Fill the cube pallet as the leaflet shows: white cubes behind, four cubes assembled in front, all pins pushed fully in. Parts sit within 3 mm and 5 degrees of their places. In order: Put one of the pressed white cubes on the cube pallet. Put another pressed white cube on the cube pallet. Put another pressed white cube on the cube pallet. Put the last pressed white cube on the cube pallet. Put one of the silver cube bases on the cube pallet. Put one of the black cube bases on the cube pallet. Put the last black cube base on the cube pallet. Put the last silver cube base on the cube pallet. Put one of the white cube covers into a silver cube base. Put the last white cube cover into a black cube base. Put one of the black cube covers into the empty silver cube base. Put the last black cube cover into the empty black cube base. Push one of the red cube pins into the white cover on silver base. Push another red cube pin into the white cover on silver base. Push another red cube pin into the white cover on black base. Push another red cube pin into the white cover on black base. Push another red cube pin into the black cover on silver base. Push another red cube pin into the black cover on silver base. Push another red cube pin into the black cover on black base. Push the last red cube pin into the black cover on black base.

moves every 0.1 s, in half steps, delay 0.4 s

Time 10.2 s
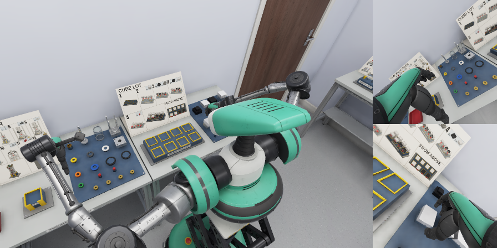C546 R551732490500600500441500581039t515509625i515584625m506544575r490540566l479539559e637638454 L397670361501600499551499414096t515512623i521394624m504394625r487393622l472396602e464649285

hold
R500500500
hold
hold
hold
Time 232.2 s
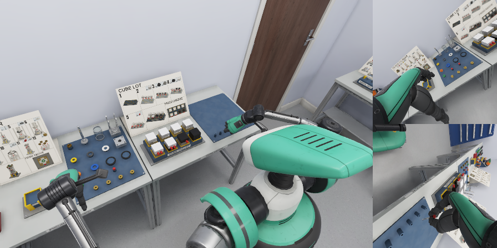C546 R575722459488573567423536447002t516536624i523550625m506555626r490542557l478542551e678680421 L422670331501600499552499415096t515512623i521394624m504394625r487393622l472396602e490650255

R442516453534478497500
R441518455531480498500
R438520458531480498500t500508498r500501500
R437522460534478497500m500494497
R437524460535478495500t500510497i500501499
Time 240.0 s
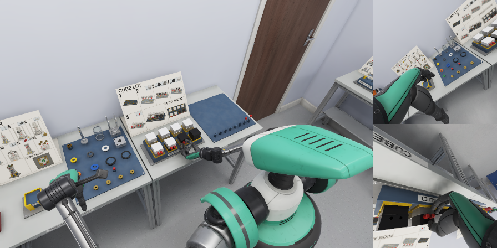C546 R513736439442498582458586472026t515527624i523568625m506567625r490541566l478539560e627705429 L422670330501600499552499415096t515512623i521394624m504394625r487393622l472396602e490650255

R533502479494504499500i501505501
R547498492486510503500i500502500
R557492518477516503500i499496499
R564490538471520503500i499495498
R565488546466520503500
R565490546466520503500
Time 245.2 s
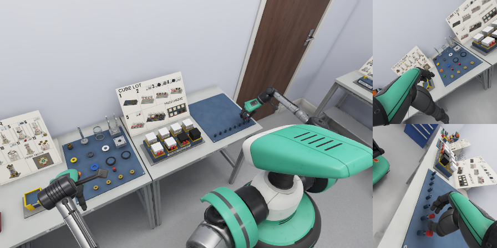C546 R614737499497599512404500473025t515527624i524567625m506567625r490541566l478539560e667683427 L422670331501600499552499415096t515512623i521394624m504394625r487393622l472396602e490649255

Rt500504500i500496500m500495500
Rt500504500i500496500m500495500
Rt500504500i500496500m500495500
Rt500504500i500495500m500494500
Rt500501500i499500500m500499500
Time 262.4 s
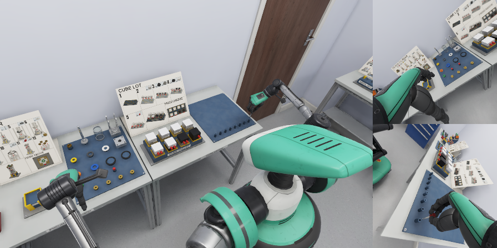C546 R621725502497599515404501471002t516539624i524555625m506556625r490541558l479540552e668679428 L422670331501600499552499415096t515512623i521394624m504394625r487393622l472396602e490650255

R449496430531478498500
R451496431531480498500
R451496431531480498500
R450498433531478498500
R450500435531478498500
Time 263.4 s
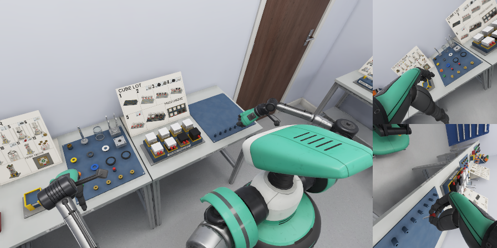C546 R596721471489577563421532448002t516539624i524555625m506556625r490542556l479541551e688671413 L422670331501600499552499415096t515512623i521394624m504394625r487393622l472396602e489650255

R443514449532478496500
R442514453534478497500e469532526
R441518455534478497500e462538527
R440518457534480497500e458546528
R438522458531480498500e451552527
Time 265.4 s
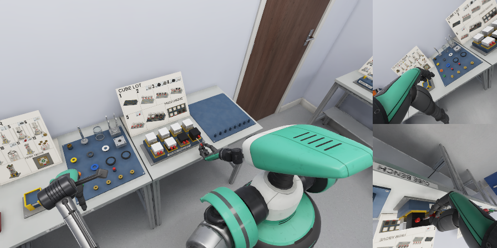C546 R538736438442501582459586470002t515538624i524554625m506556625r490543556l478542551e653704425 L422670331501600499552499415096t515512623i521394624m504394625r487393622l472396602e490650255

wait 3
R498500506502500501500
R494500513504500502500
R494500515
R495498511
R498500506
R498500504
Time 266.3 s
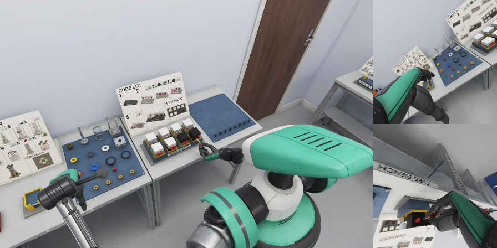C546 R538736438442500582459586471002t515538624i524554625m506556625r490543556l478542551e653704425 L422670331501600499552499415096t515512623i521394624m504394625r487393622l472396602e490650255

hold
R500498500
hold
hold
hold
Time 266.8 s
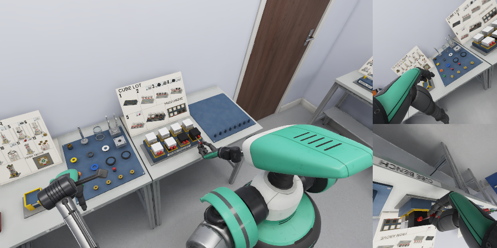C546 R537736441442499582459587472002t515538624i524554625m506556625r490543556l478542551e652704426 L422670331501600499552499415096t515512623i521394624m504394625r487393622l472396602e490650255

R488498517
R479498533498502499500
R475498537
R479498533498500499500
R484498526
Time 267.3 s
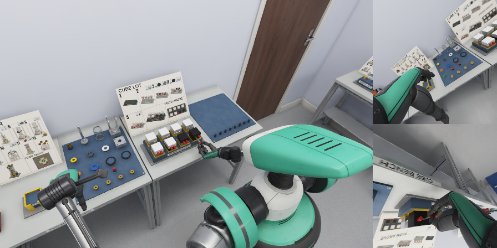C546 R537736441442499582459587472002t515538624i524554625m506556625r490543556l478542551e652704426 L422670331501600499552499415096t515512623i521394624m504394625r487393622l472396602e490650255

R488500517
R494500508
hold
hold
R499500502t500506498i499497499m500497499
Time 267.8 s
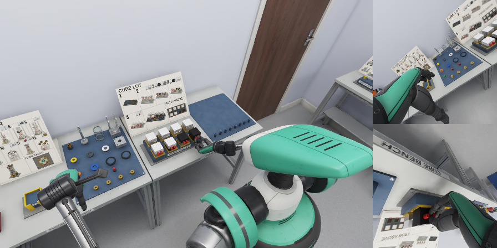C546 R531735449443500582459586471002t515538624i524554625m506556625r490543556l478542551e648703428 L422670331501600499552499415096t515512623i521394624m504394625r487393622l472396602e490650255

Rt500499500i500499500m500499500
Ri500501500m500501500
Rt500499500i500502500m500502500
Rt500498500i500503500m500503500
R500498500t500497500i500503500m500503500
Rt500491500i501511500m500509500r500499502l501498502
Rt500489500i500511500m500509500r500498506l501498503
Rt500489500i500508500m500506500r500499505l501498506
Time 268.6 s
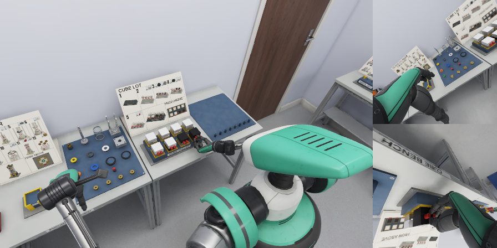C546 R531736450443500582459586471005t515536624i524555625m506557625r490543556l478542551e647703428 L422670330501600499552499415096t515512623i521394624m504394625r487393622l472396602e490650255

Rt501491500r500499503
Rt500499500i499501500r500500502l500499503
Rt500503500m501500500r500500502l500500502
Rr500500502l500500502
Rr500500502
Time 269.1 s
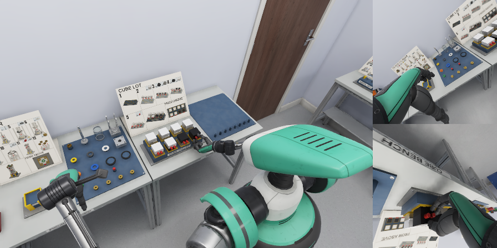C546 R531735450443500582459586471025t515526624i524566625m506567625r490541561l479540554e647703428 L422670331501600499552499415096t515512623i521394624m504394625r487393622l472396602e490650255

R508500491i500501501r500500502
R521498472497502501500
R529490469491504505500
R529478484484510511500r500499501
R525470502478514515500
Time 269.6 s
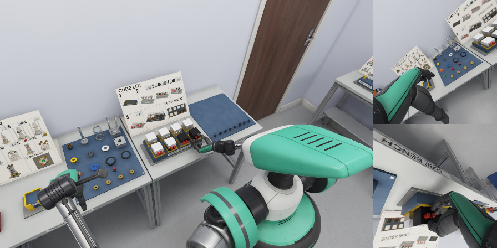C546 R531735450443500582459586471026t515526624i523566625m507567625r490541564l478539558e647703428 L422670331501600499552499415096t515512623i521394624m504394625r487393622l472396602e490650255

R525466508473514517500
R526466511471514518500
R525466513471516518500
R524466515472516519500
R524466515472516519500
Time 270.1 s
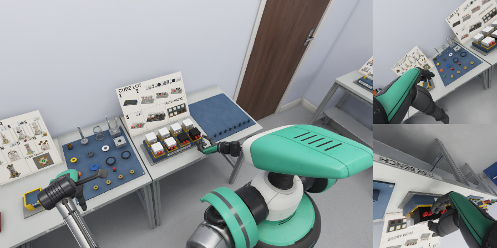C546 R537733446447504584453582466026t515527624i523567626m507567625r490540566l478539559e653702427 L422670330501600499552499415096t515512623i521394624m504394625r487393622l472396602e490650255

R523470517472516519500
R523472518472514519500
R521474522471514518500
R520476524471516518500e523474497
R518478525472516519500
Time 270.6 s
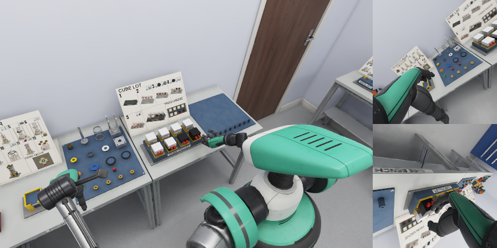C546 R544724449457518588435562456026t515527624i523567626m507567625r490540566l478539559e661697426 L422670331501600499552499415096t515512623i521394624m504394625r487393622l472396602e490650255

R517480527472516519500
R518484529471516516500
R517484531473516517500
R515484530472514519500
R516486529472514519500
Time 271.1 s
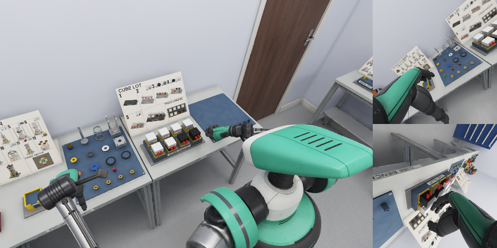C546 R550717455465536587419534453026t515527624i523567626m507567625r490540566l478539559e668691425 L422670331501600499552499415096t515512623i521394624m504394625r487393622l472396602e490649255

R515486526477512514500
R511490520483510510500
R506494511491506507500
R502498505
R501500503499500502500
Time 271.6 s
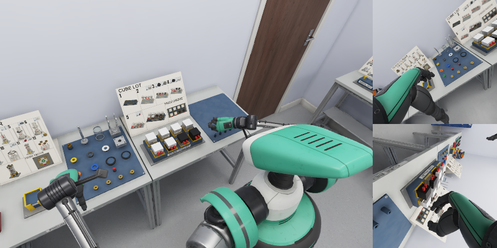C546 R555714462470552580409508460026t515527624i523567626m507567625r490540566l478539559e673688423 L422670331501600499552499415096t515512623i521394624m504394625r487393622l472396602e490649255

R500500500
hold
hold
hold
hold
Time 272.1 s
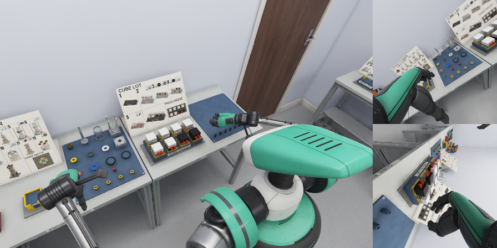C546 R556712465470557576407500464026t515527624i523567626m507567625r490540566l478539559e674687422 L422670331501600499552499415096t515512623i521394624m504394625r487393622l472396602e490649255

hold
hold
hold
hold
hold
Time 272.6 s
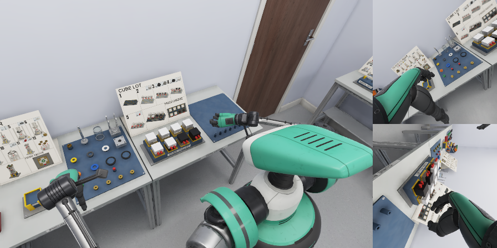C546 R556712465470557576407500464026t515527624i523567626m507567625r490540566l478539559e674687422 L422670331501600499552499415096t515512623i521394624m504394625r487393622l472396602e490649255

hold
hold
hold
hold
hold
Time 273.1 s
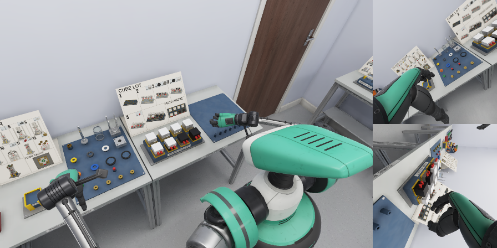C546 R556713465470557576407500464026t515527624i523567626m507567625r490540566l478539559e674687422 L422670331501600499552499415096t515512623i521394624m504394625r487393622l472396602e490649255

done
